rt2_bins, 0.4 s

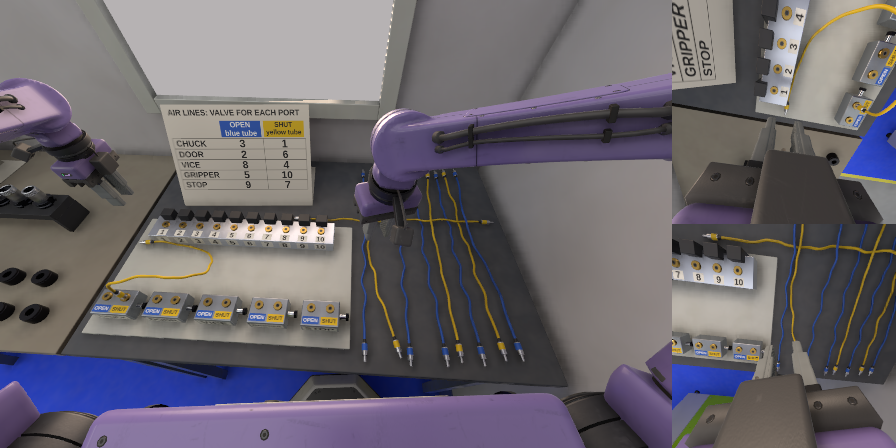R 403 -91 1091, 9 2 -100, 21 -98 0, 25. L 542 489 1059, 0 0 -100, -100 7 0, 24. Base. Camera 124 -3 1488, 60 -2 -80, -3 -100 0

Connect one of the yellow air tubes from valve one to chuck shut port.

0 128 128 128 128 128 128 187 122 154 80 128 128 131 189 128 128 128
